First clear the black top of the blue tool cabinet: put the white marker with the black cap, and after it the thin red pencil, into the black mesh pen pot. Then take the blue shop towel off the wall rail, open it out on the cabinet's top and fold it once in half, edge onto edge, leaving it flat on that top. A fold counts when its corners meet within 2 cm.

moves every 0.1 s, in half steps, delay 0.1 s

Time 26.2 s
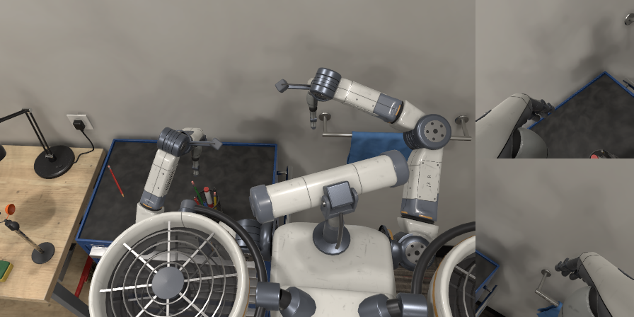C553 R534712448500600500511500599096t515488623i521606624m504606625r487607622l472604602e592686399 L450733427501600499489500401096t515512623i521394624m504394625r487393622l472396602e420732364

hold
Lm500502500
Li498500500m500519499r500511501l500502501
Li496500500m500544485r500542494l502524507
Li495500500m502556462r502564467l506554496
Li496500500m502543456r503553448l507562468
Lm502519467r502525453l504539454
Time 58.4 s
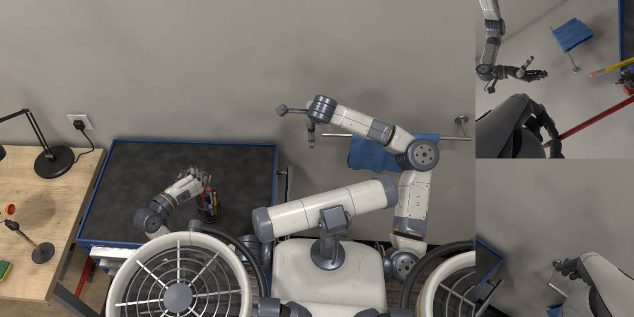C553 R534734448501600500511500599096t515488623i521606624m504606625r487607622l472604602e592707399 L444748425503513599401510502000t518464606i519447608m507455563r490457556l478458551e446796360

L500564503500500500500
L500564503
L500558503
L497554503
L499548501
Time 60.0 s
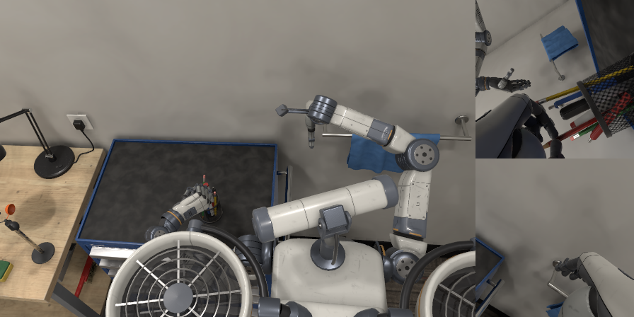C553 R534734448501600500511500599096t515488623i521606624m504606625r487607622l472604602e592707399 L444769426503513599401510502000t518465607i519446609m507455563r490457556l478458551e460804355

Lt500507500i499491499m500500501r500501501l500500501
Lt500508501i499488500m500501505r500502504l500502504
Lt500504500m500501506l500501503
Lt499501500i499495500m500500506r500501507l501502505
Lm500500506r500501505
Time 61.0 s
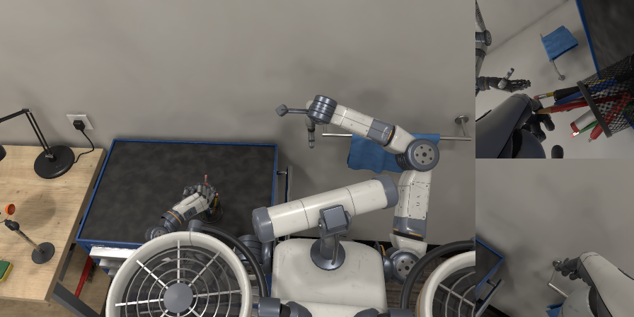C553 R534734448501600500511500599096t515488623i521606624m504606625r487607622l472604602e592707399 L444769426503513599401510502011t517472607i517434608m507456574r490460565l479461559e460804355

L492462486499500499500r500500501
L486454477499500496500
L482454470497500489500
L478462465495498477500
L477472464491496464500
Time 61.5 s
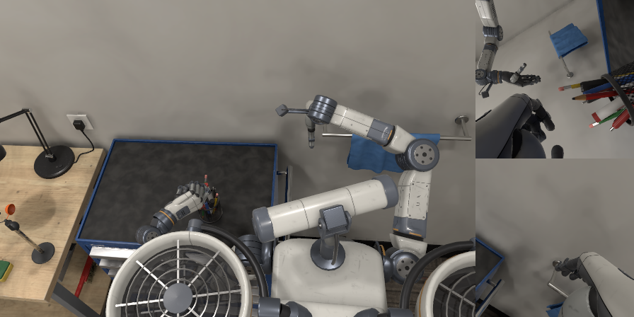C553 R534734448500600500511500599096t515488623i521606624m504606625r487607622l472604602e592707399 L440758420504515599402519501011t517472607i517434608m507456574r490460566l479461559e452800355

L478486468488496453500
L479496473486496447500
L482504475483494444500
L482510475482494440500
L482514475482494440500
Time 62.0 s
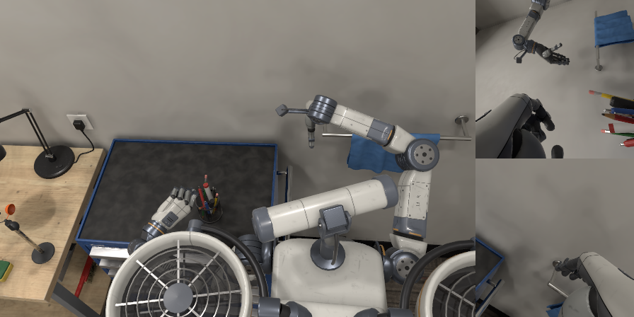C553 R534734448500600500511500599096t515488623i521606624m504606625r487607622l472604602e592707399 L435758412510528596423563490011t517472607i517434608m507456574r490460566l479461559e454801350

L484516477480494441500
L486520480477494441500
L486524480477494441500
L488526481476492443500
L488528484476492443500e527502458
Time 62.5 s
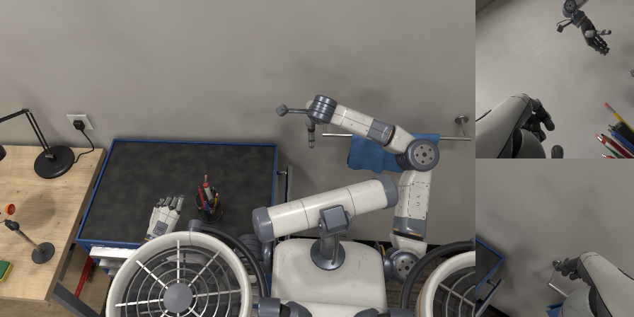C553 R534734448500600500511500599096t515488623i521606624m504606625r487607622l472604602e592707399 L431765405524541588473590466011t517472607i517434608m507456574r490460566l479461559e460803342

L489528483476492443500e527500458
L491530484475490444500
L492532486473490443500
L495532489473490443500
L497532489472488444500
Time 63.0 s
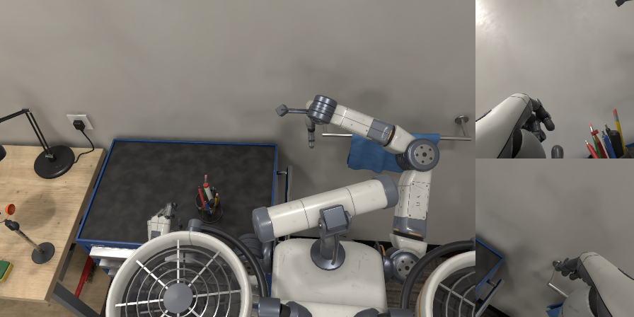C553 R534734448500600500511500599096t515488623i521606624m504606625r487607622l472604602e592707399 L429772402538545581519582446011t517472607i517434608m507456574r490460566l479461559e467803331

L499532490472486444500
L499532490473486446500
L500530494473486446500
L502530496473484446500
L503528497473482446500
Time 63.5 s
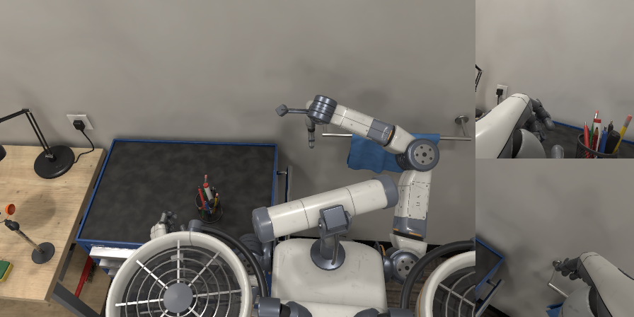C553 R534734448501600500511500599096t515488623i521606624m504606625r487607622l472604602e592707399 L429781399550543575561544434011t517472607i517434608m507456574r490460566l479461559e473799320

L504526499476482448500
L504524502477482453500
L504520504480484461500
L504516504485488470500
L501508501493494484500
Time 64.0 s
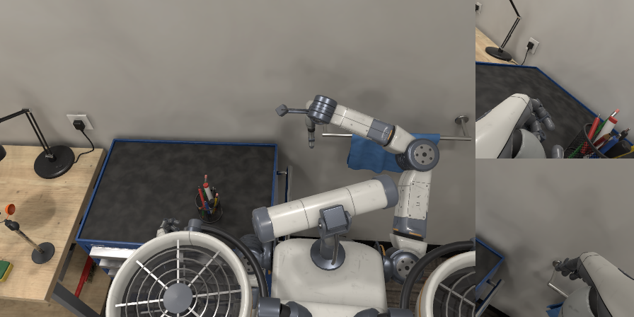C553 R534734448501600500511500599096t515488623i521606624m504606625r487607622l472604602e592707399 L431787400555538574580502440011t517471607i517434608m507456574r490460566l479461559e474795313

L500502500497498494500
hold
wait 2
Lt501504506i499495508m499500507r500501502
Lt501516515i500481516m498492528r500503515l501502509
Lt502530517i502468516m497466546r497483545l500496531
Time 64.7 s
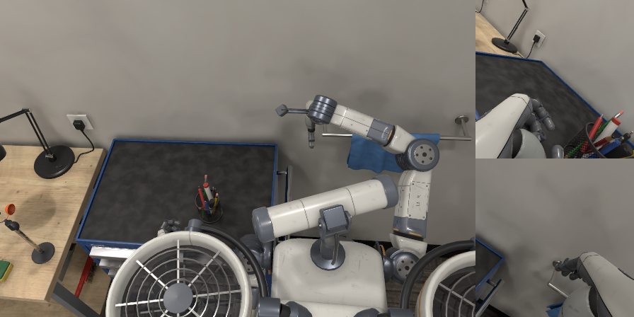C553 R534734448501600500511500599096t515488623i521606624m504606625r487607622l472604602e592707399 L431787400555537574580500440019t518476613i516427617m506457583r490461570l479462561e474794312

Lt499532511i503469508m498442542r496450553l496469547
Lt498526502i504482501m499446523r496434538l493439535
Lt497513498i503492498r500454514l495444515
Lt498506498m501487499r501476500l496466498
Lm500496500r501490498l499487495
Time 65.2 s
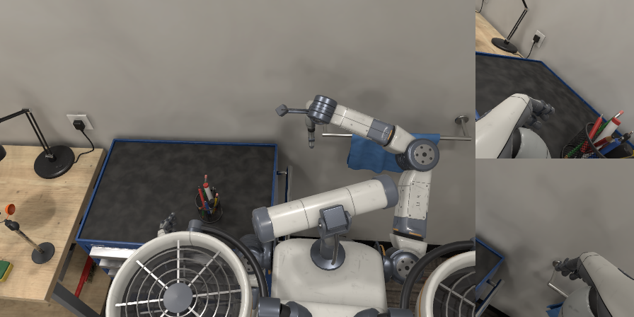C553 R534734448501600500511500599096t515488623i521606624m504606625r487607622l472604602e592707399 L431787400555537574580500440096t516511623i521397625m504397625r487401623l473405607e474794312

Lm500498500l499493496
Ll499495497
Lr500499500
hold
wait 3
L511506512
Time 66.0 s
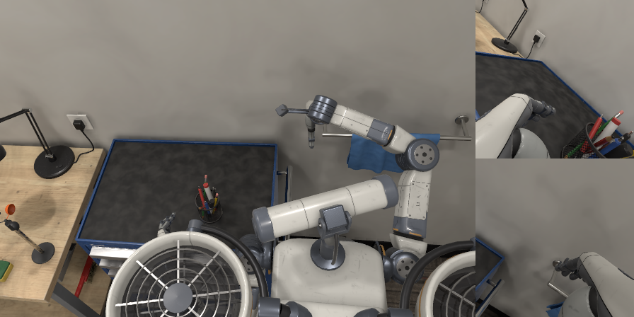C553 R534734448501600500511500599096t515488623i521606624m504606625r487607622l472604602e592707399 L431787400555537574580500440096t515512623i521399626m504394625r487393622l473399604e474794312

L521512525
L527516535
L532520539
L534520542
L534518542e511506506
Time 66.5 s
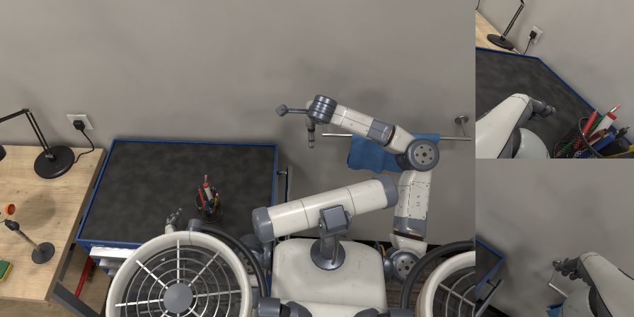C553 R534734448501600500511500599096t515488623i521606624m504606625r487607622l472604602e592707399 L438792408555537574580500440096t515512623i521399626m504394625r487393622l473399604e478798316

L530516540e502500496
L529514536e501502501
L526510533e504508510
L523508533e498504507
L518506527e493500501
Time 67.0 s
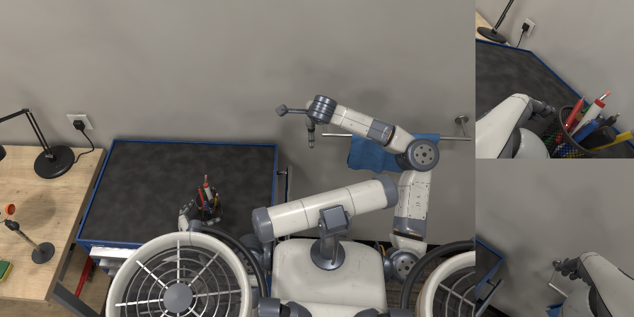C553 R534734448501600500511500599096t515488623i521606624m504606625r487607622l472604602e592707399 L446795417555537574580500440096t515512623i521399626m504394625r487393622l473398604e479798317

L514504520e492500500
L507502510e496500498
Li500495498e499500499
hold
L500500500
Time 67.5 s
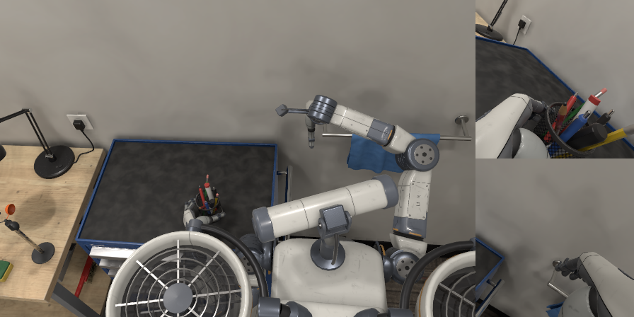C553 R534734448501600500511500599096t515488623i521606624m504606625r487607622l472604602e592707399 L448796421555537574580500440096t515512623i521398625m504394625r487393622l473398604e477798317

Lt500496501i501500500m500503500r500503500l499503502
Lt500482502i500510500m500512500r500512500l500511505
Lt500482502m500512500
Lt500485501i500496499m500512500r500511500l500510504
Lm500512500r500511500l500508501
Lt500499500i500497500m500501500r500505500l500503501
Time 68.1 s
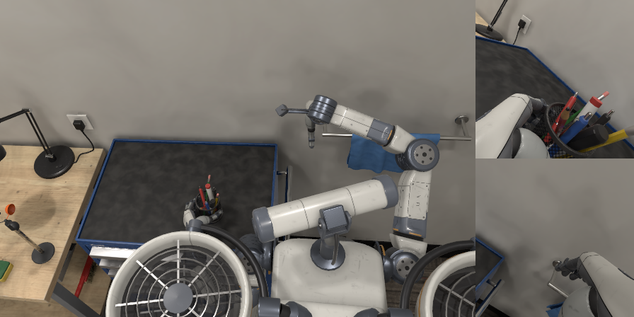C553 R534734448500600500511500599096t515488623i521606624m504606625r487607622l472604602e592707399 L448796421555537574580500440078t515496625i521401626m504405625r487406622l472410609e477798317

Lt500491500i500512501m500502500r500501500l500497499
Lt500480500i500516501m500502500r500501500
Lt501476499i500514500m500504500
Lt501478499i500509500m500506500
Lm500507500
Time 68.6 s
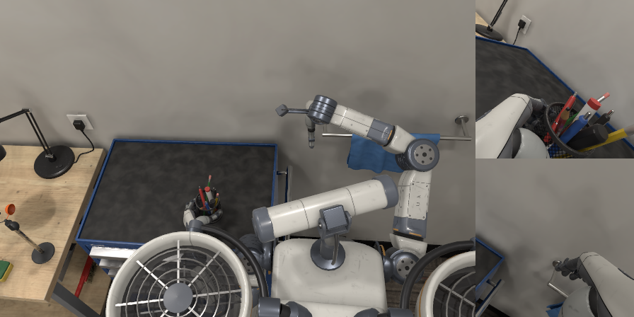C553 R534734448501600500511500599096t515488623i521606624m504606625r487607622l472604602e592707399 L448796421555537574580500440073t515495625i521407626m504406625r487408622l472409609e477798317

hold
hold
hold
hold
hold
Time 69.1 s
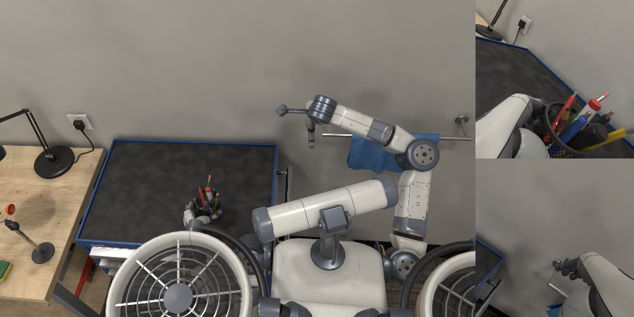C553 R534734448501600500511500599096t515488623i521606624m504606625r487607622l472604602e592707399 L448796421555537574580500440073t515495625i521407626m504406625r487408622l472409609e477798317

hold
hold
L493492501e486496497
L483482502e469490494
L470478503e451482489
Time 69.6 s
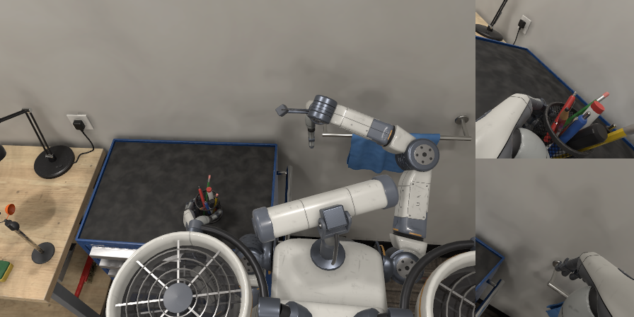C553 R534734448500600500511500599096t515488623i521606624m504606625r487607622l472604602e592707399 L447795421555537574580500440073t515495625i521407626m504406625r487408622l472409609e474797317

L459478503e441478490
L445484506e441482501
L433488508
L425492508
L422496508
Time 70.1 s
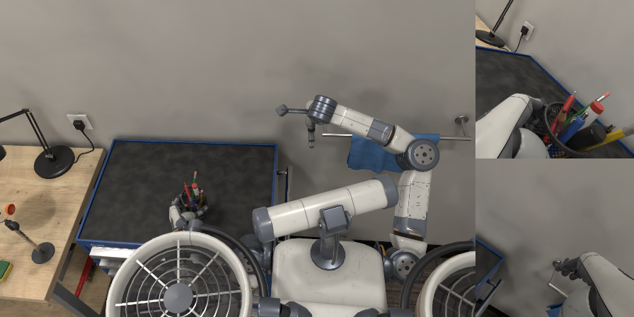C553 R534734448500600500511500599096t515488623i521606624m504606625r487607622l472604602e592707399 L433790423556537574580500440073t515495625i521407626m504406625r487408622l472409609e459793319

L418498509
L415498509
L416498508
L416500508
L419500508
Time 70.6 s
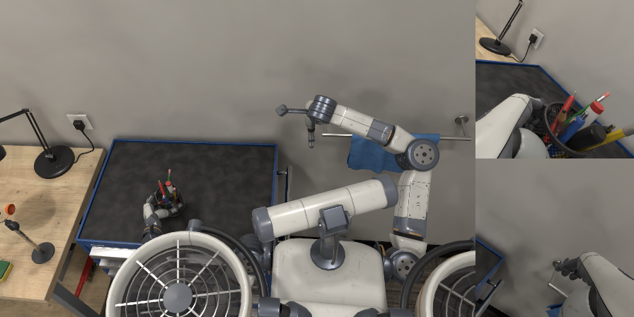C553 R534734448500600500511500599096t515488623i521606624m504606625r487607622l472604602e592707399 L410790426556537574580500440073t515495625i521407626m504406625r487408622l472409609e446790329

L425502508
L433504508
L448508506
L462514503
L474518502
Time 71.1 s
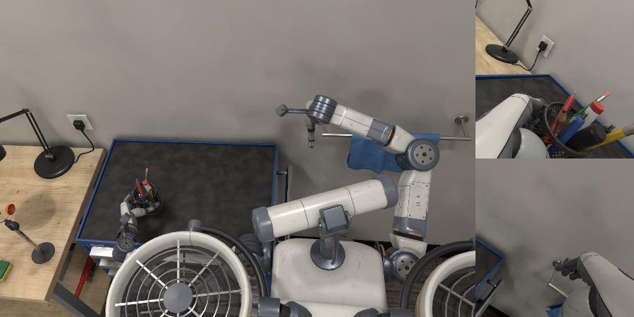C553 R534734448500600500511500599096t515488623i521606624m504606625r487607622l472604602e592707399 L393792428556537574580500440073t515495625i521407626m504406625r487408622l472409609e437787339

L483518502
L489514503
L494506500
hold
L500498500500498500500
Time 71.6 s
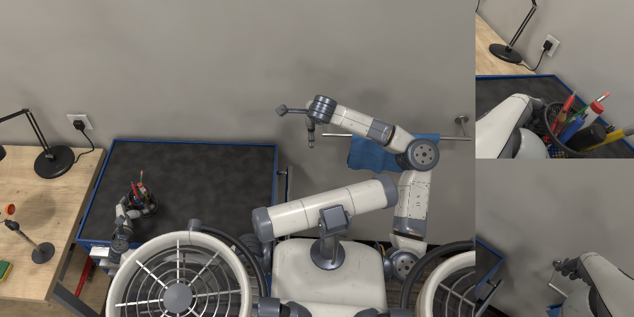C553 R534734448501600500511500599096t515488623i521606624m504606625r487607622l472604602e592707399 L389795429556537574580500440073t515495625i521407626m504406625r487408622l472409609e437786341

L500500500
hold
Lt500484500i499507501m501505500
Lt500495500i500502500m500502500r500501500
Lt500501500i500499500m500499500r500499500l500499500
Lt500503500i500497500m500497500r500496500l500497499
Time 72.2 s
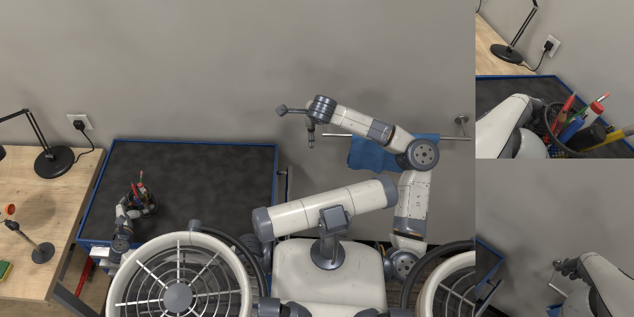C553 R534734448501600500511500599096t515488623i521606624m504606625r487607622l472604602e592707399 L389796429555537575581500441075t515496625i521407625m504406625r487407622l472409608e437787341

Lt501504500i500495500m500495500r500495500l500495498
Lt501516498i500491499m500488500r500487500l500488494
Lm500490500
Lt500511498i500494499
Li500496500
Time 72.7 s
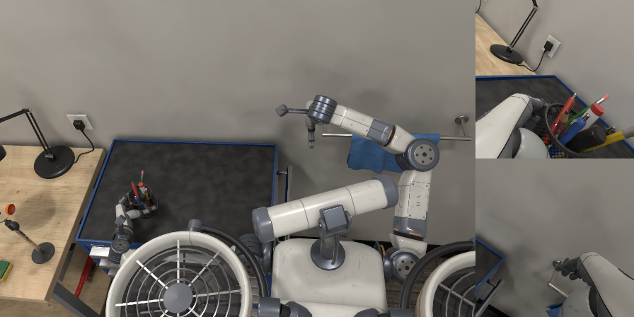C553 R534734448501600500511500599096t515488623i521606624m504606625r487607622l472604602e592707399 L389795429555537575581500441096t515511623i521397625m504394625r487394622l472398604e437787341

hold
hold
hold
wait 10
L499500499
L490498487
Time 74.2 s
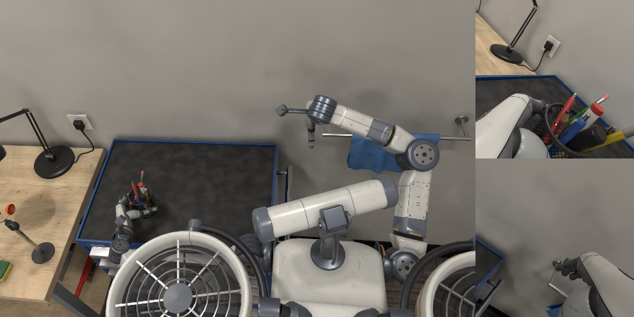C553 R534734448500600500511500599096t515488623i521606624m504606625r487607622l472604602e592707399 L389795429555537575581500441096t515513623i521395624m504394625r487393622l472397603e437787341

L481494474
L473488463
L470482454
L466470447
L465456445500502500500
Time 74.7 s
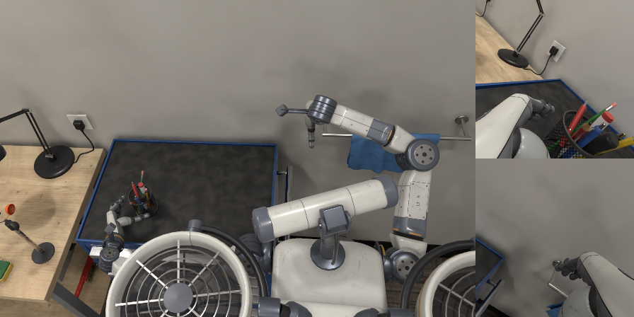C553 R534734448500600500511500599096t515488623i521606624m504606625r487607622l472604602e592707399 L380790417555537575581500441096t515513623i521395624m504393625r487393622l472397603e434783339

L466438447500504500500
L473422448500506500500
L490412457500510500500
L508410468500512500500e481454483
L530414480500512500500
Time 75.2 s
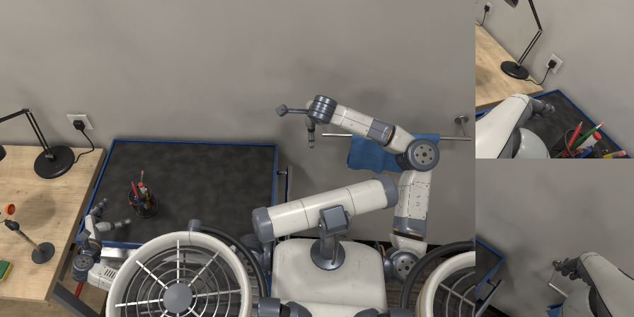C553 R534734448500600500511500599096t515488623i521606624m504606625r487607622l472604602e592707399 L377770406560537571577500436096t515513623i521395624m504393625r487393622l472397603e427771336

L550420491500512500500
L567430497500510500500
L575444503500506500500
L572458506501504499500
L562470507
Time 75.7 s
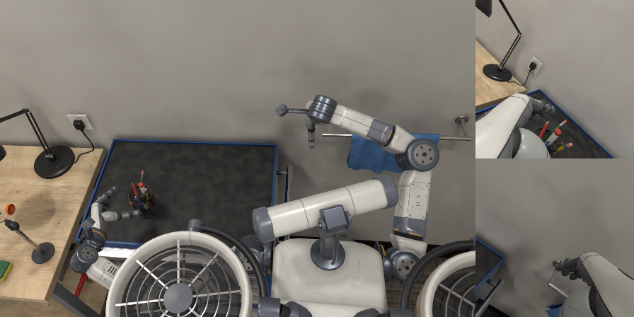C553 R534734448501600500511500599096t515488623i521606624m504606625r487607622l472604602e592707399 L394753405564538567572500431096t515513623i521395624m504393625r487393622l472397603e430771329

L535484505
L511494503
hold
L500500500
hold
Lm500504500
Li498499500m500524497r500516501l500503501
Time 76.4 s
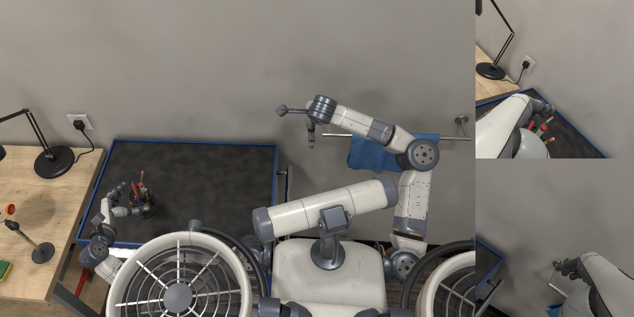C553 R534734448501600500511500599096t515488623i521606624m504606625r487607622l472604602e592707399 L399750405565537566571500430096t515513623i521395624m504396625r487394622l472397603e431773328

Li496499499m501551480r501544492l502530506
Li495499499m502556456r502563465l506557491
Lm502536456r503549448l507559462
Li498500500m501514472r502523456l504534453
Lr501504480l501508468
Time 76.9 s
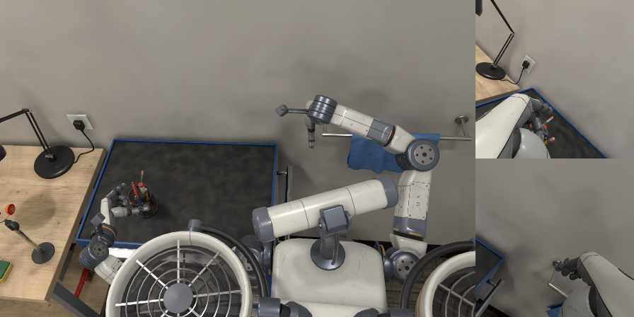C553 R534734448501600500511500599096t515488623i521606624m504606625r487607622l472604602e592707399 L399750405565537566571500430073t515513622i516394623m506455580r490460575l479463574e431773328

Lm500501495l500499486
Lr500500498l500499496
Rm500498500 Ll500499497
Ri498500500m500481499r500489501l500498501 Lr500500498
Ri496500500m500456485r500458494l502476507 Lr500500498
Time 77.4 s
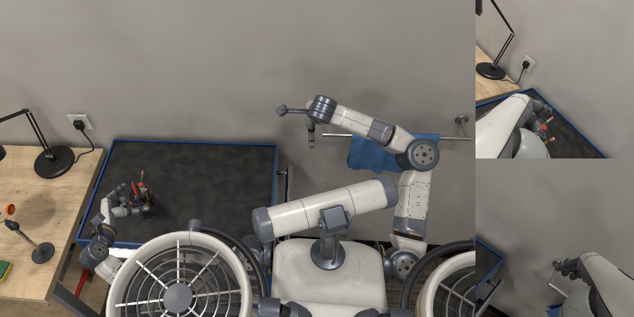C553 R534734448500600500511500599096t515488623i521606624m504602625r487605622l472604602e592707399 L399750405565537566571500430072t515513623i515394624m506456575r490460569l478461560e431773328

Ri495500500m502444462r502436467l506446496 Lr500500498
Rm502457456r503447447l507438468
Ri498500500m502481467r502475452l504461454
Rl501488464 Lr500499499
Rm500499493l501500483
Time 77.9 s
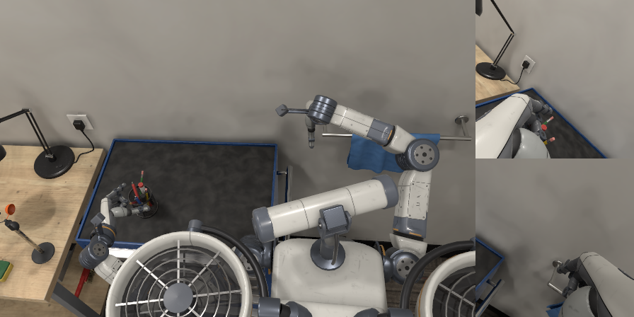C553 R534734448501600500511500599072t515488623i516605624m506544578r490540568l478539564e592707399 L399750405565537566571500430072t515513623i515394624m506456575r490460567l478461560e431773328

Rm500500496l501500495
Rr500500499l501499497
Rt500503501i499497501l500500498 L501500501499500501500t500493502i500503501
R517510500497510506500t500512501i499489501 L520506509500502511500t500481502i500511502
R535524502494524514500i500489501 L543516522501506524500i500511502e516518488
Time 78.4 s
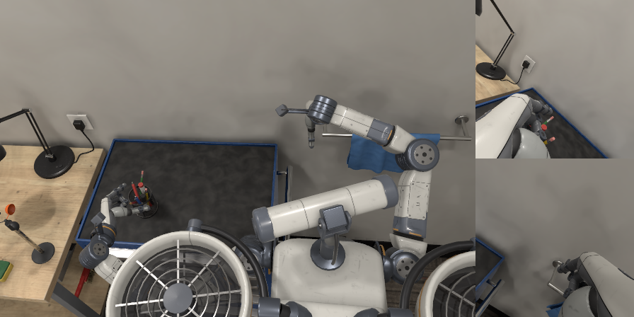C553 R535735448499600499514501599066t515491624i515601625m506544575r490540566l478539560e593707399 L400751406564539566571502430064t515506624i515398625m506456575r490459566l478461560e432773327

R556536504491536520500t500513500i500487500 L566524534502508537500i500514500e523526486
R569544503488544525500t500511500i500488500 L581530542502512545500t500490500i500510500e527530491
R578550503488548528500t500513500i500487500 L589534548502516548500t500487500i500510500e526530495
R583556504487548529500t500514500i500487500 L592540553502518548500t500487500i500512500
R585558502487548529500t500512500i500488500 L595542556503522547500t500489500i500511500
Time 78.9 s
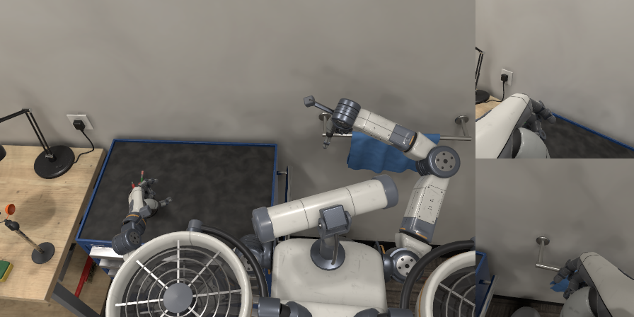C553 R553747449474596495549517585036t515512624i515581625m506544575r490540566l478539560e610717397 L421761417551562560555530422032t515484625i515417626m506456575r490459566l478461560e438781325

R589560501486548532500t500510500i500495500 L598542559504526545500t500498500i500511500
R591562499486546532500t500503500i500495500 L598544559505528543500t500498500i500505500
R588560499488544531500t500501500i500497500 L595544556505528537500t500502500i500502500
R589562498486546532500t500502500 L596546558506532536500t500495499i500505499m500500499r500500499l501500499
R589560498486544532500t500506499i500494499m500500499r500501499 L596546555506534536500t500498500i500503500m501500500r500501500e479494531
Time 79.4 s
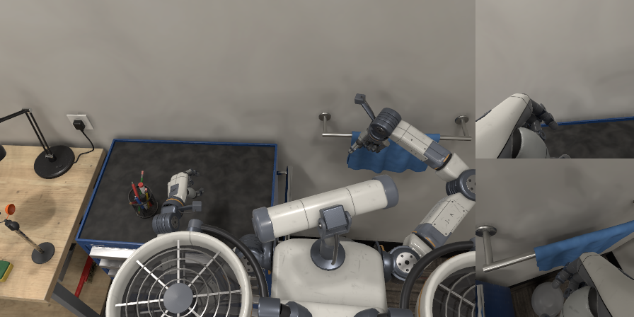C553 R576763448445584503571545554024t515520624i515573625m506544575r490540566l478539560e630731385 L448773432539576552517549415023t515480625i516427626m506456574r490459566l479461560e438784330

R591562497486542532500t500502500i500499500r500501500 L599546555508536534500t500494499i500507499m500500499r500500499e472488537
R589560495488542534500t500506499i500494499r500500499 L599544552509538530500t499500500i499500500m500500501r500500501
R585558497488542534500t500499501i500501501m500500501r500500501 L599544549511538529500t500501500
R585558497486540535500t500499500m500500501 L601544548512540527500t500502500l500500501
R584558495486540535500 L601542545513542526500i500499500
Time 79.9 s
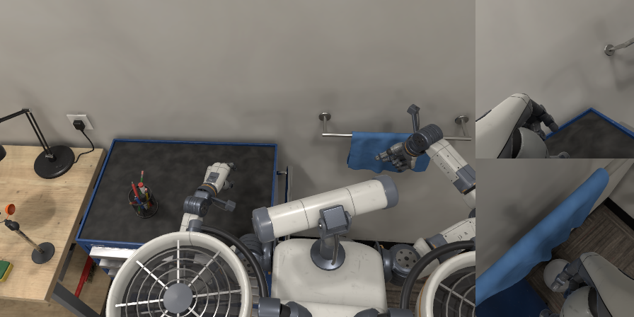C553 R599779447425563520567572520019t515523624i515570626m506544574r490540566l478539560e641741368 L475785445534582546472556422020t515478624i515429625m506456575r490460567l479461559e431780344

R584558495486542535500t500499500 L604544542513544526500
R579554494486540535500 L604542537515544524500r500500499e493490592
R577552493485540536500 L602540535519546523500e517514591
R572548495485540536500 L602538532522548520500e537532586
R569546495484540535500 L603536530523548522500
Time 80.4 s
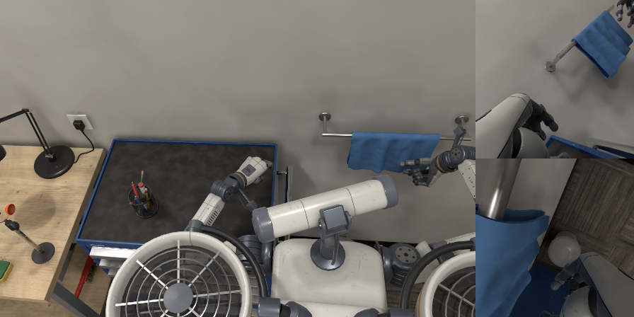C553 R622794445420539546536592485020t515522624i515571626m506544574r490540567l478539560e644746358 L507797454536581546428555458020t515478624i515429625m506456575r490460566l479461560e433781368

R562542496482538536500 L600532527525548520500
R560540496483538538500 L601532522528550521500
R554536499484538535500 L597528518532550519500
R548532498482536533500 L590524514533548518500
R541528500482534533500 L583522512533546518500
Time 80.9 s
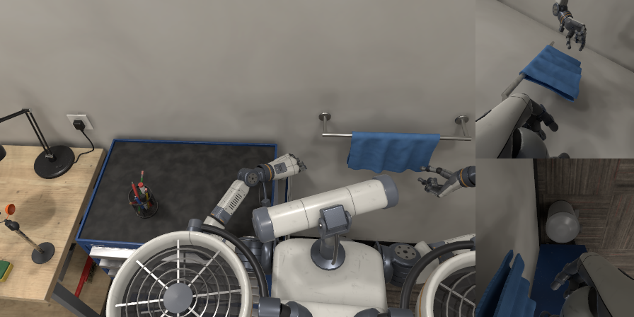C553 R636803445430523567498594466020t515522624i515571626m506544574r490540567l478539560e643751360 L532804459543575550412547506020t515478624i515429625m506456575r490460566l479461560e450789386

R534524501482534533500 L579520511536544518500
R530520502481534532500 L573518510539544518500
R525518503481532532500 L568516507542544518500
R520514506479530531500 L561514509543542517500
R517512509481530529500 L554512510545540515500
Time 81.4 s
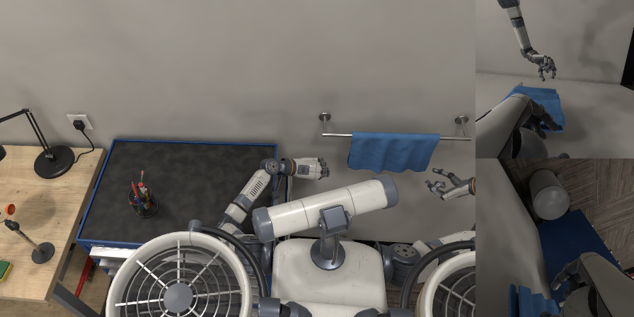C553 R644808446447517583459580457020t515522624i515571626m506544574r490540567l478539560e640756366 L552808461554563556419521555020t515478624i515429625m506456575r490460566l479461560e467789398

R511508512481530526500 L545508510546536517500
R508508512479530528500 L539508509548534515500
R504506513481526526500 L531506512548532515500
R501504513481526524500 L527506513546532514500
R500500514484522521500 L521504510542528512500
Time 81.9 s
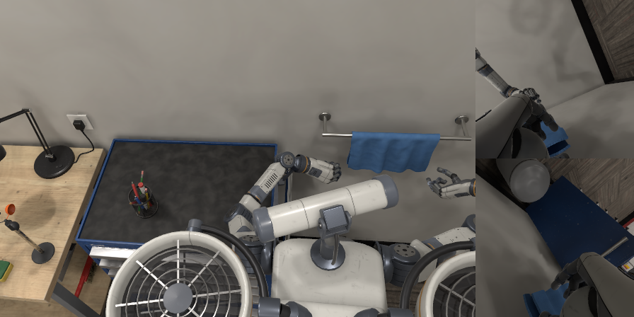C553 R647810450468523592428557461020t515522624i515571626m506544574r490540567l478539560e638759370 L564810464567543560443478579020t515478624i515429625m506456575r490460566l479461560e477786404

R501500510487518518500 L517504509534520509500
R498500507491512511500 L510502507520512506500
R499500501497504503500
hold
L499502499500500500500
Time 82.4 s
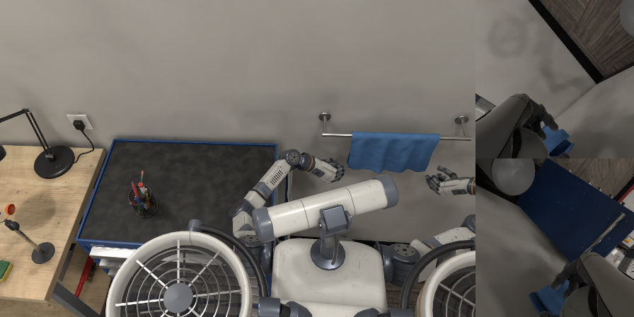C553 R647810451473525593422550463020t515522624i515571626m506544574r490540567l478539560e637760370 L565810465571537560450466580020t515478624i515429625m506456575r490460566l479461560e479784405

hold
R500502500
R494508506 L511504500
R486516514 L524508499
R477520519 L537510498
